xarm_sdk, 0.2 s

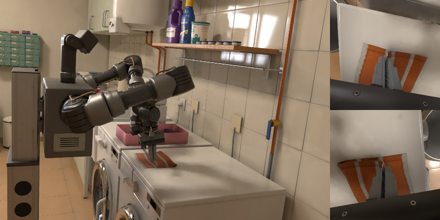R 422 -93 890, 16 0 -99, -99 4 -16, 3. L 432 78 891, 16 -1 -99, 99 -4 16, 3. Base. Camera -90 -1402 1375, 38 91 -18, 92 -37 8
right.set_servo_cartesian([422.0, -93.0, 890.1, -171.0, 0.2, -92.3])
right.set_gripper_position(23)
left.set_servo_cartesian([432.2, 77.8, 891.0, 170.8, 0.2, 87.7])
left.set_gripper_position(24)
base.move(0.0, 0.0, 0.0)

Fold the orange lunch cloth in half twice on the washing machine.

right.set_servo_cartesian([416.6, -93.9, 882.1, -172.5, 0.2, -92.3])
right.set_gripper_position(45)
left.set_servo_cartesian([426.6, 78.4, 882.8, 172.8, 0.2, 87.7])
left.set_gripper_position(46)
